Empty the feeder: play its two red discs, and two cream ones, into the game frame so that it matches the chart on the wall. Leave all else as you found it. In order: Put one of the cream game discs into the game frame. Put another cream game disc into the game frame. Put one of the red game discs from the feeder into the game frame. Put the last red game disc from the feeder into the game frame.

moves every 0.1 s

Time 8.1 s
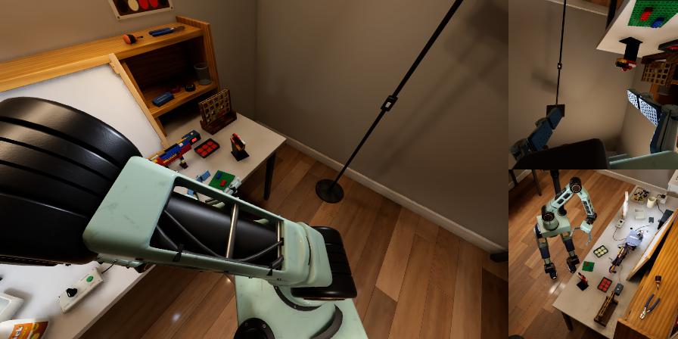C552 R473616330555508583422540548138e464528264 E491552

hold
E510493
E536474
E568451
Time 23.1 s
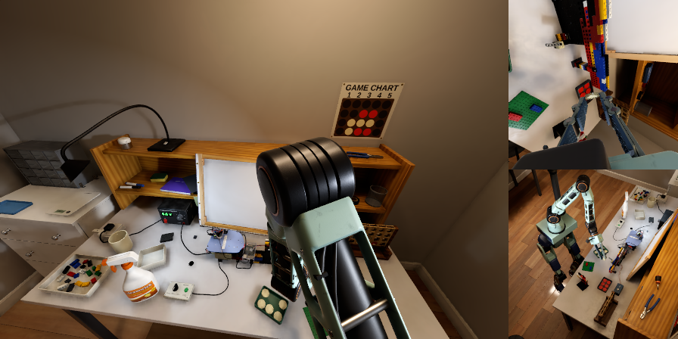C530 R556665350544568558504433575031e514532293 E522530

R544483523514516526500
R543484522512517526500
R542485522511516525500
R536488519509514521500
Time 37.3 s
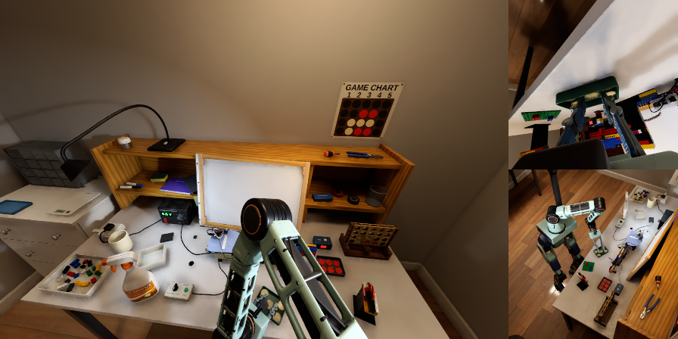C530 R514703328548567557423500564036e507576320 E522530

R496501495507513494500
R497502497504508496500
hold
hold
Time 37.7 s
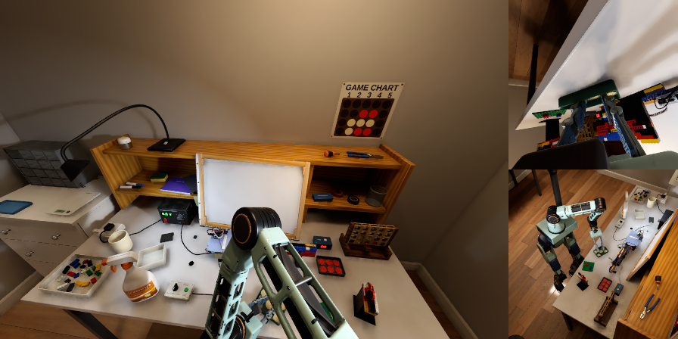C530 R513703327556562555430500571036e501582319 E522530

hold
R500501500500500500486
hold
hold
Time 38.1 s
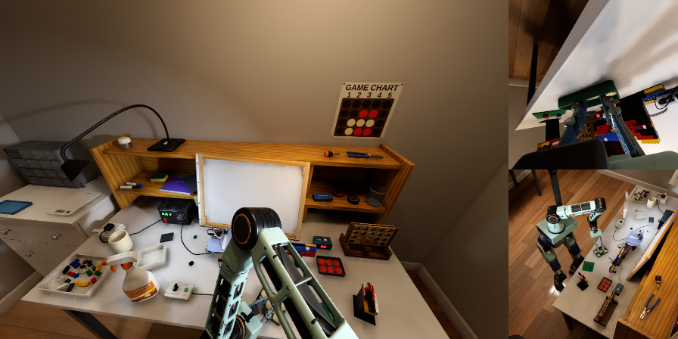C530 R513704327556562555430500571032e501582319 E522530

hold
hold
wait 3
R502483501501500501500
R504465503502501502500e514467498
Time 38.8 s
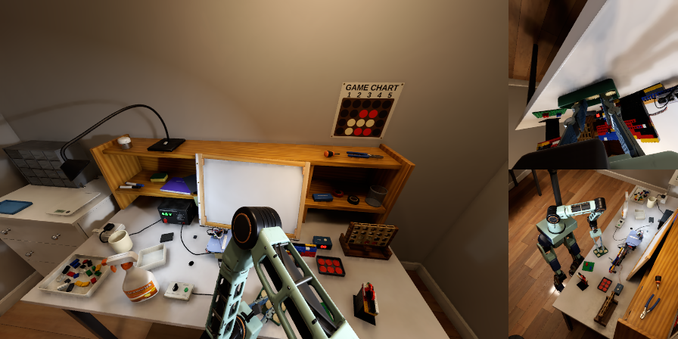C530 R513703327556562555430500571031e502580318 E522530

R512455507504504506500e528454498
R522454513508507510500
R531455519511510513500
R536459522512511515500
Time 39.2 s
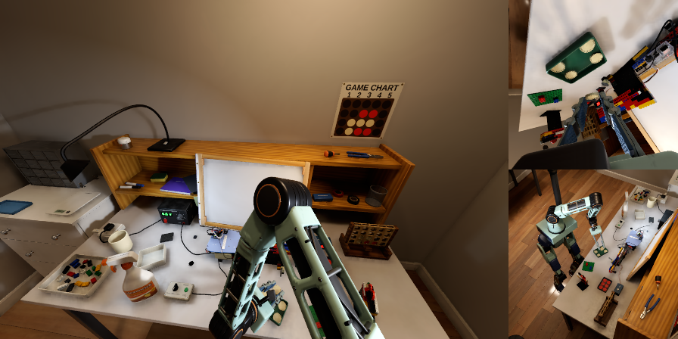C530 R521681333552564557438482576031e517557316 E522530

R541466525513512517500
R545471527513513518500e556461481
R547475528513514519500
R548478528513514520500
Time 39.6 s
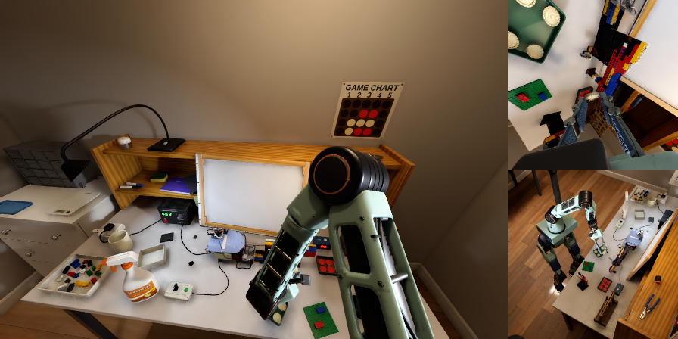C530 R540668344545566560463453580031e541539307 E522530

R549480528513515522500
R549482528512515523500
R550484529512516523500
R550485529512517524500
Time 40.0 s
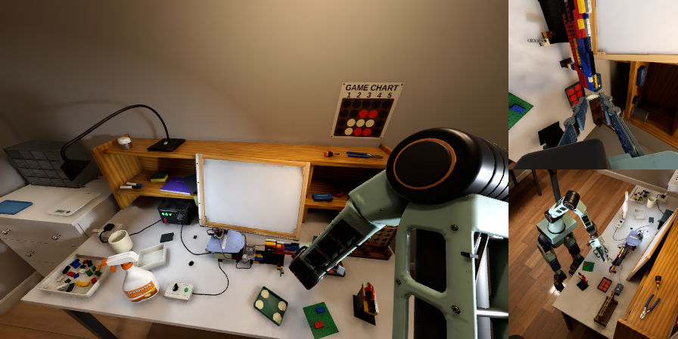C530 R560660355538569562496434575031e561529293 E522530

R550486528510517525500
R550488528509517525500
R551489528509517524500
R552490528508518524500
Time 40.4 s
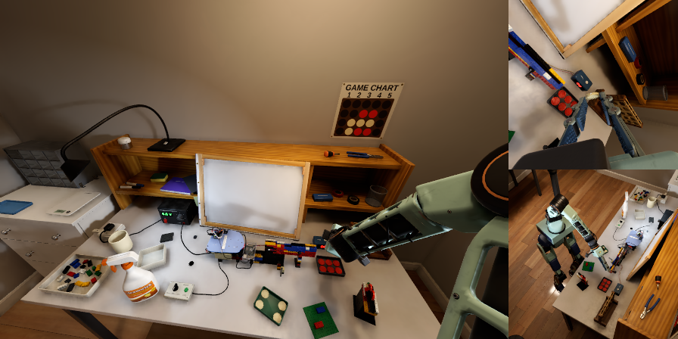C530 R585654369527572563546432557031e577528281 E522530

R553491528507518524500
R552492528506518524500
R552493526505518522500
R554494526505518522500
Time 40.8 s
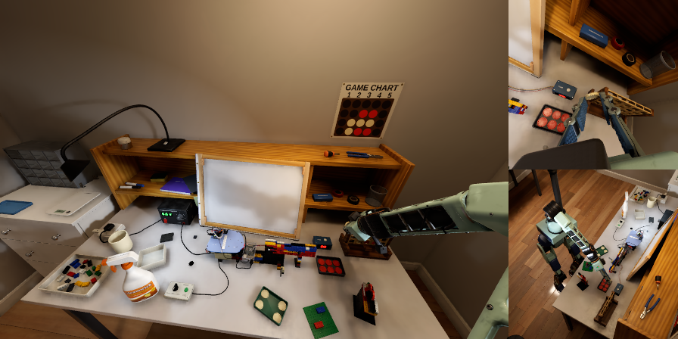C530 R608650381519575563580451534031e588532278 E522530

R554496525504517521500
R554496524503516520500e494515529
R553498520503516518500
R554502513502516517500
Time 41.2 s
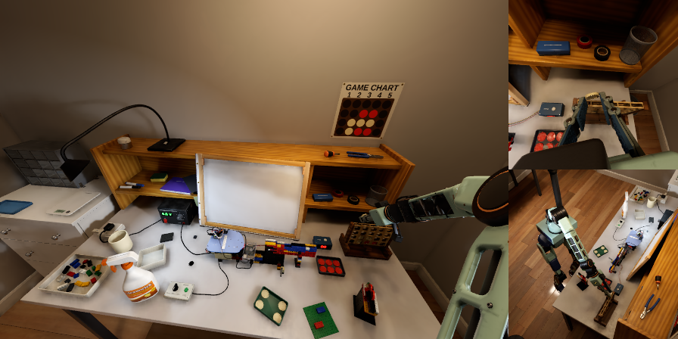C530 R633649390510577562597479510031e588540289 E522530

R549506503501514515500
R541509494501512512500
R528510487501509508500
R517509485501505505500
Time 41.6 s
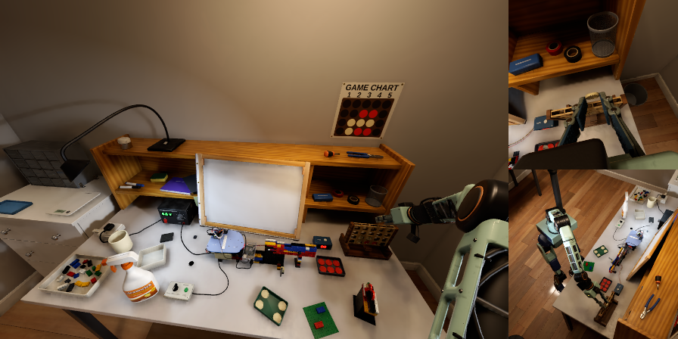C530 R649652389507579561600497493031e594549293 E522530

R507505491500503502500e508502493
Re503500497
hold
hold
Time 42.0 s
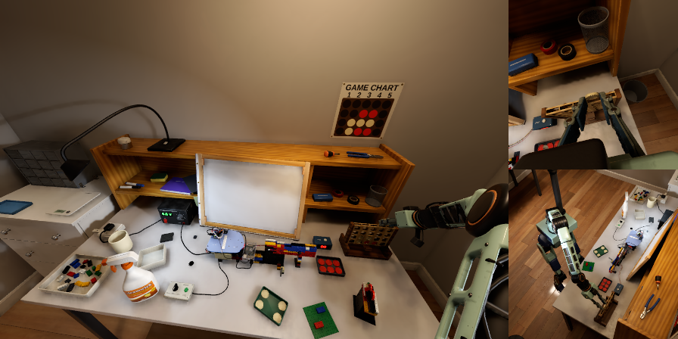C530 R652654386506579561599500490031e596549292 E522530

hold
R500502499
R500505499
R500506500
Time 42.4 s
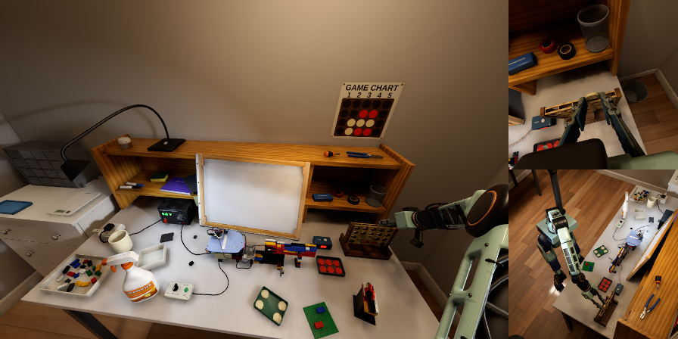C530 R652655386507579561599500490031e596550292 E522530

R500506500
R499505500
R499504500
R500503500
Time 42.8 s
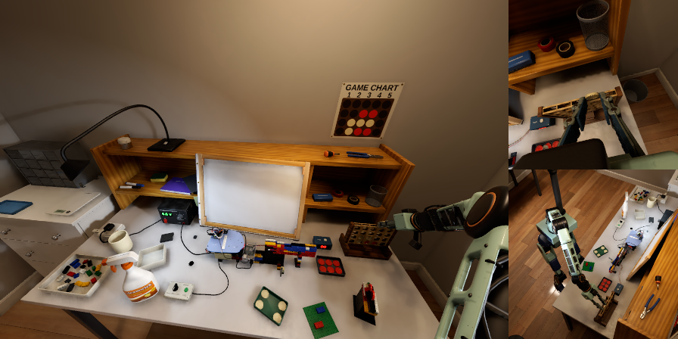C530 R652657386506579561599500490031e597551292 E522530

R500503500
R500504500
R500504500
R500503500
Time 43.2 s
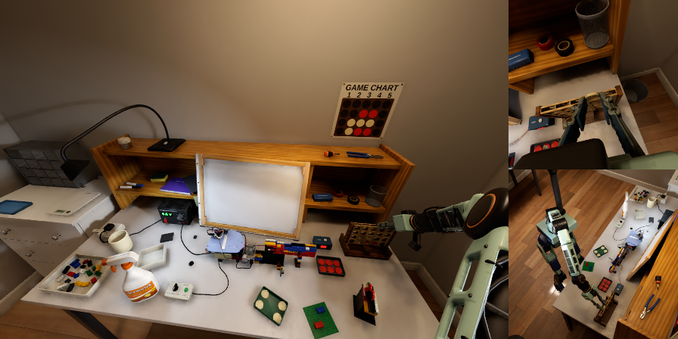C530 R652659386506579561599500490031e597552292 E522530

R500502500
hold
hold
hold
R500500500500500500512
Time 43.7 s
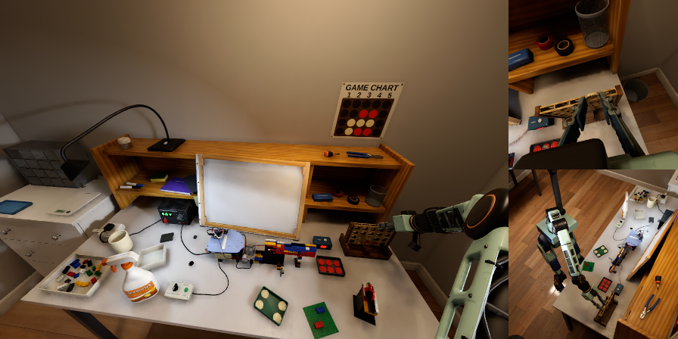C530 R652659386506579561599500490031e598552292 E522530

hold
hold
hold
R496494495
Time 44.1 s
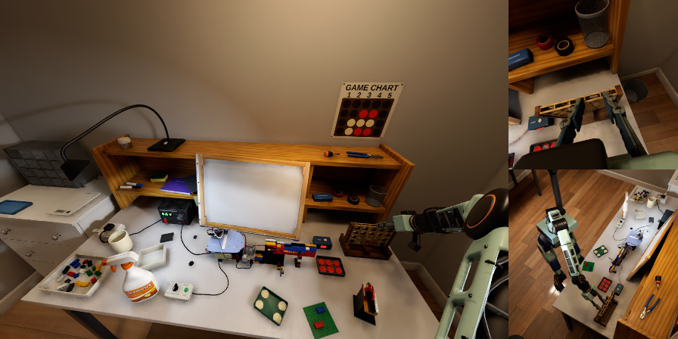C530 R652659386506579561599500490043e598552292 E522530

R489483487
R481477475499502500500
R473480464497505501500
R469487458496507501500
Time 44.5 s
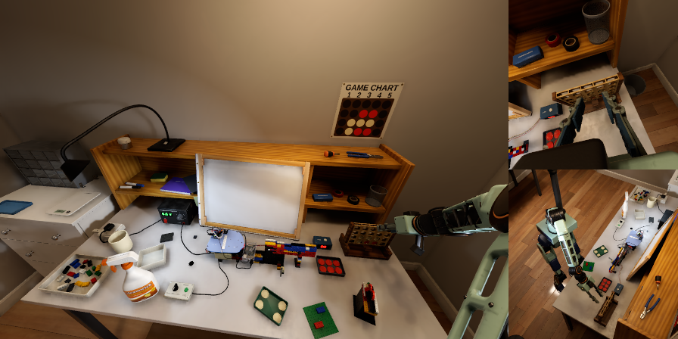C530 R644651376509580560599500486043e591539285 E522530

R466492455495509501500e472465476
R466496453494510502500e472469477
R465499452494510502500
R464502453494509502497
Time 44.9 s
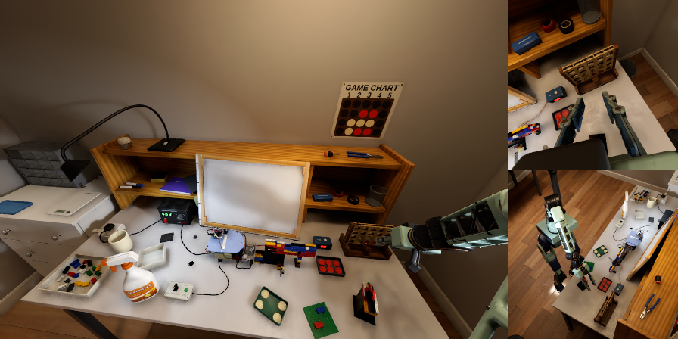C530 R628648353517584551595500470043e579525274 E522530

R464506454494509502500
R468509457495508502500
R473513463496506502500
R479517470496505502500e512499479
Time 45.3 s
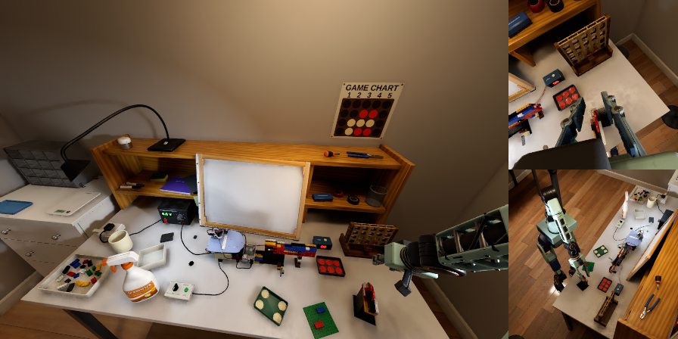C530 R616651338520587545592499460040e572518265 E522530

R486517480e527505477
R491515487499501501500e533509477
R494509492e524508483
Re510504492
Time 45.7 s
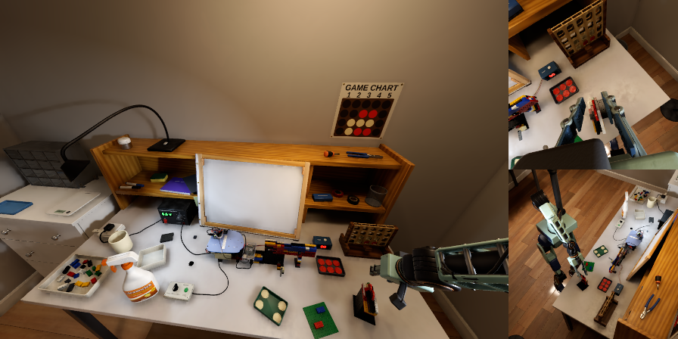C530 R611657332520588543591500458040e583521255 E522530

hold
hold
R500503500500500500496
R498512500501499500500
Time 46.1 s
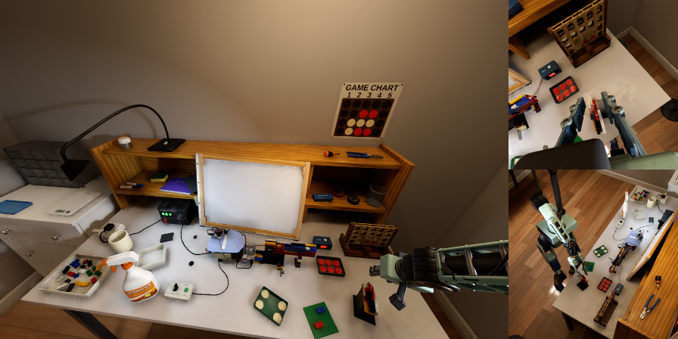C530 R611657332520588543591500458040e585522255 E522530

R498520501504499499490
R499524503507499497500
R498525505508498497495
R498523504506498498500
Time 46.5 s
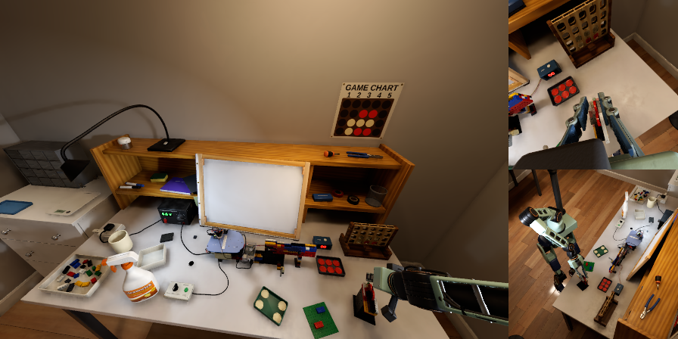C530 R610668333522583551592500460026e608539246 E522530

R499520502505500498496
R499517500504500498500
R499513500503500499500
R500507500
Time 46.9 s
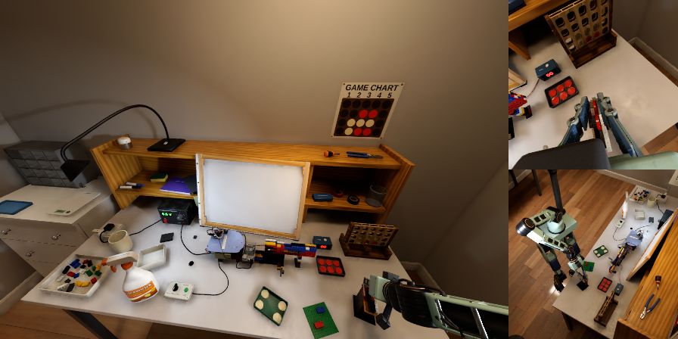C530 R609675333524580555592500460022e619553242 E522530

hold
hold
R500500500500500500478
hold
hold
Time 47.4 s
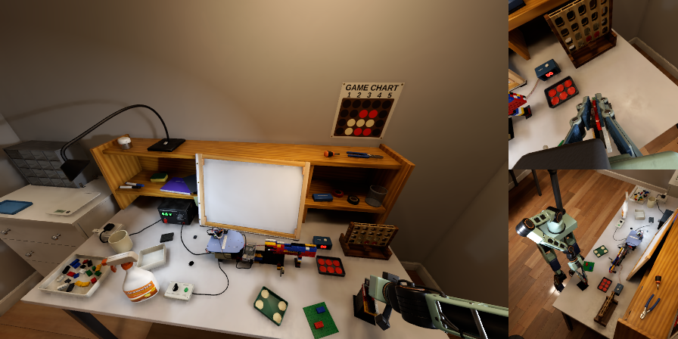C530 R610675333524580555592500460008e620554242 E522530

hold
hold
hold
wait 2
R500484500
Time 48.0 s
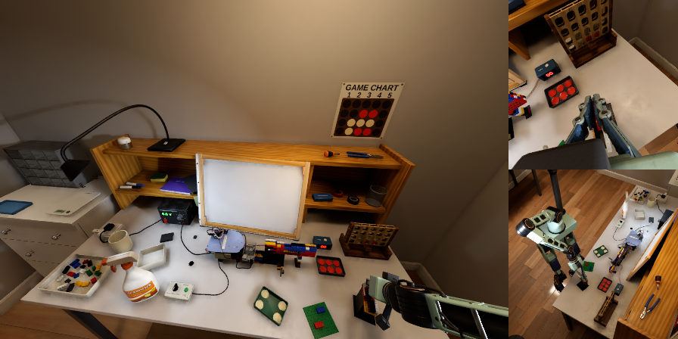C530 R609675333524580555592500460006e620554242 E522530

R502468503500502500500
R508461513500509500500
R515462526501518499500
R521467538501524499500e473476543
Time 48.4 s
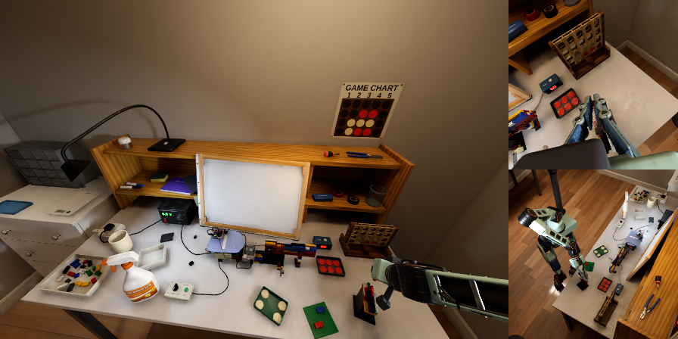C530 R613660339532580552585501447006e608539246 E522530

R524474544501528499500
R526479546501531498500
R525484545501532498500
R525487544501531498500
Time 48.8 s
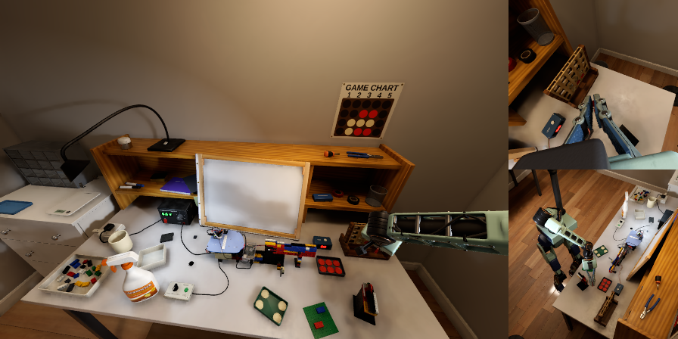C530 R623651356550579536559500419006e602539269 E522530

R525489545501531498500e497533556
R524493544500529498500e495539556
R524496542500526498500e489542555
R523499540501522498500e485543551
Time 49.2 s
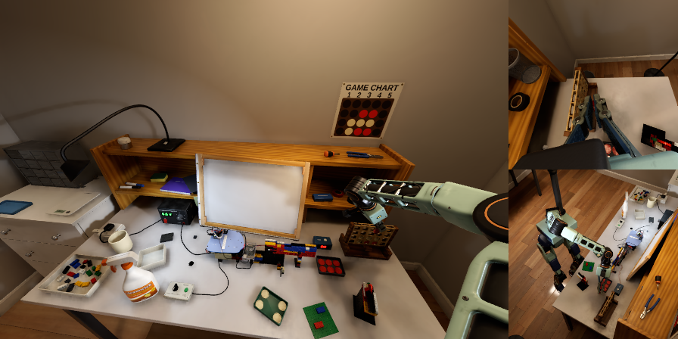C530 R635646378562578507512500401006e599555294 E522530

R521503537501519498500e482547547
R517509529501513498500
R513513521500507498500
R509509511
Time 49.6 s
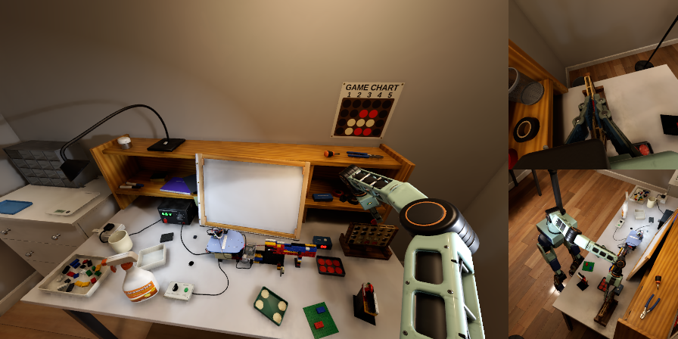C530 R642649391563577493490500400006e591574311 E522530

R505504503
hold
hold
hold
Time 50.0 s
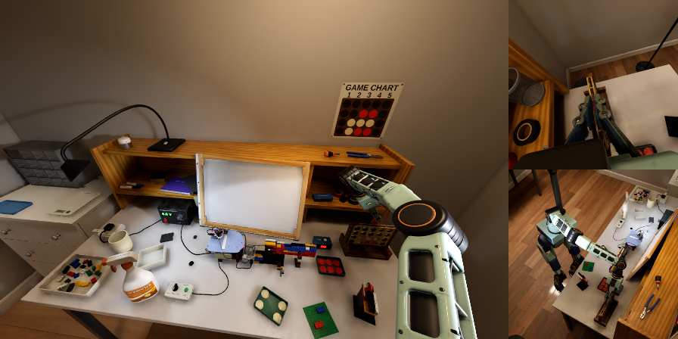C530 R643650392564577494490500400006e591575312 E522530

hold
R501501500500501500500
R502503501
R503504502
R503505502
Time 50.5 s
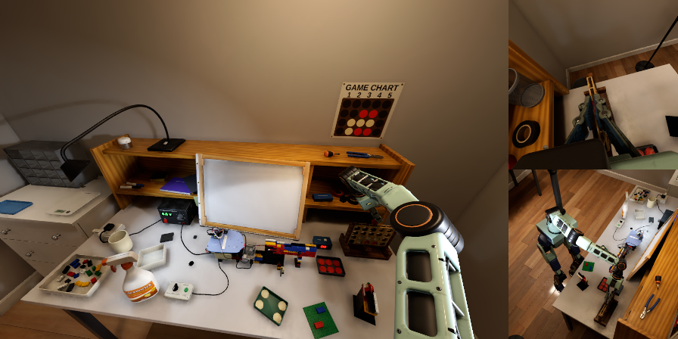C530 R644651393564577493489500401006e590577312 E522530

R502505501
R502504500
R501503500
R501504500
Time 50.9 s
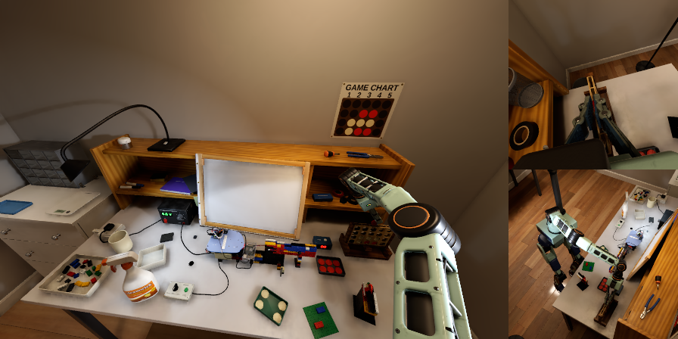C530 R645653393564577493490500401006e590578313 E522530

R500504500
R500504500
R500504500500501500500
R500503500
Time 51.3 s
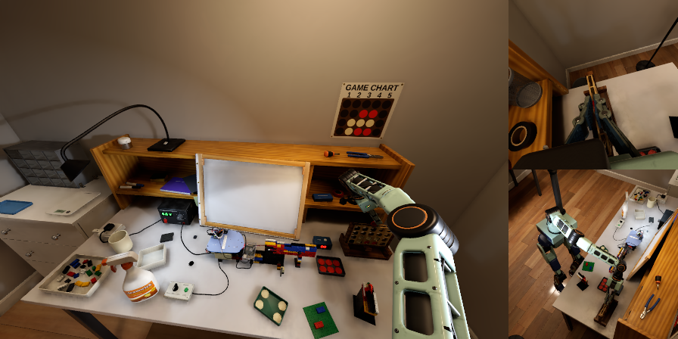C530 R645654393564577493489500401006e590579313 E522530

hold
hold
R500500500500500500511
hold
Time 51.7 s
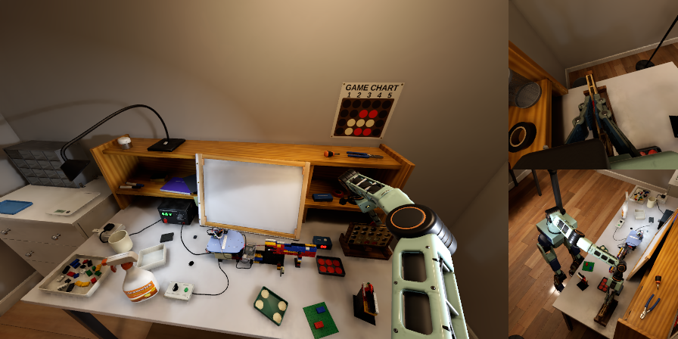C530 R645655393564577493489500401008e590579314 E522530

hold
hold
hold
R496492492500498500500
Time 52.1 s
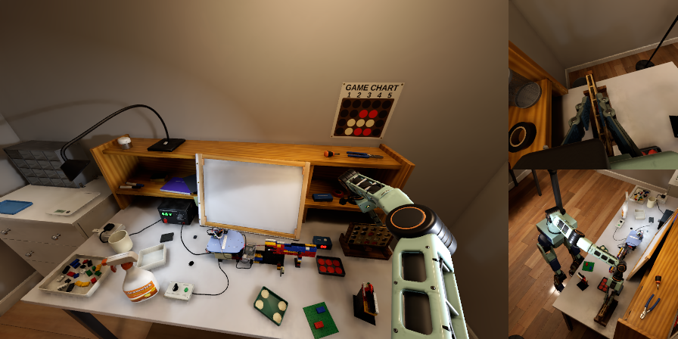C530 R644655393564577493489500401017e590579313 E522530

R489481480500495501505
R485478471501489502500e523451461
R482486467500483503500e523451452
R481492465499480504505e519454449
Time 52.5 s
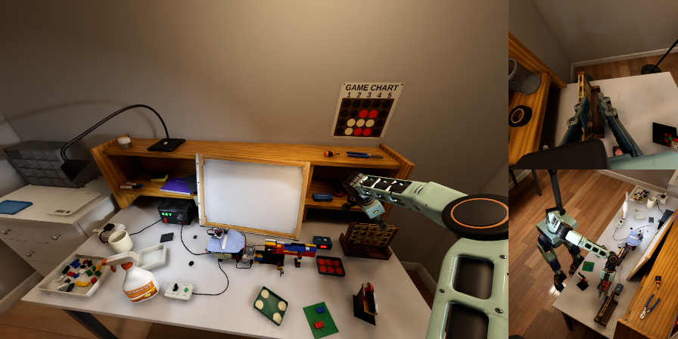C530 R637648380562578506509500400024e598560298 E522530

R478495461499475505500e515456444
R475498457498470506505e513458436
R474501455497467506500e509465435
R474503457496466506504e505471437
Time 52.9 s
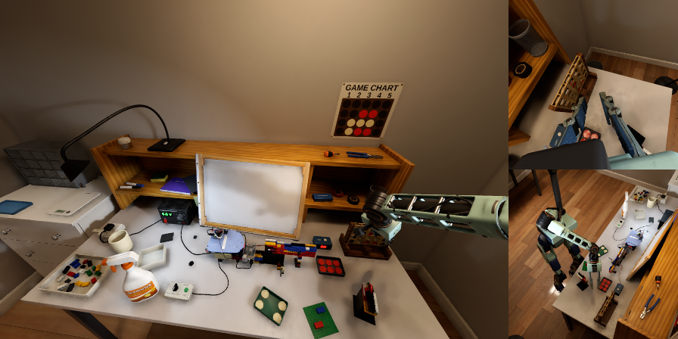C530 R626647362548582530553500415034e603542272 E522530

R473506456496467506500e501477440
R473509456495467505504e499483444
R474512457495470504500e498489452
R476515461496474504500
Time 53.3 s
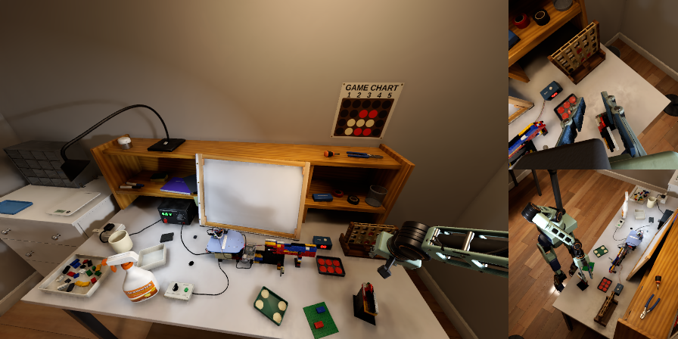C530 R615651342527587542585499447040e603534248 E522530

R482517470497482503500
R487518479498489502500
R492513489499495501500
R497506496
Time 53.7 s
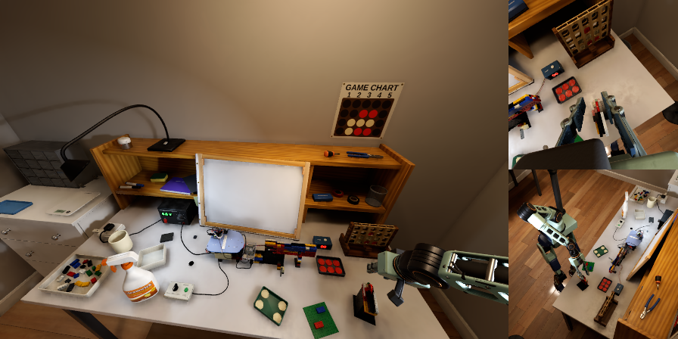C530 R610657334519588544592500460040e604534241 E522530

hold
hold
hold
hold
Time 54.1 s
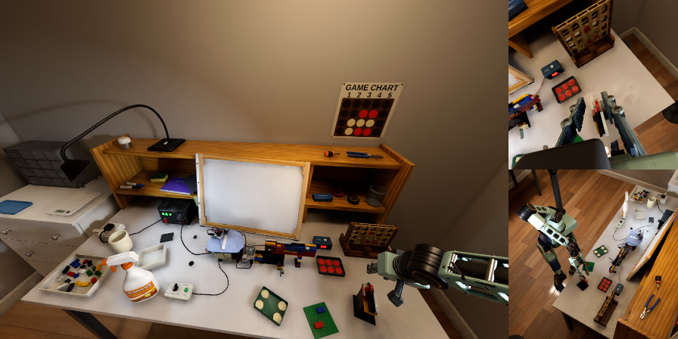C530 R610657334519588543592500460040e604534241 E522530

R501510499502499499496
R501520499504499498490
R501525499506500497500
R500525499507500497494
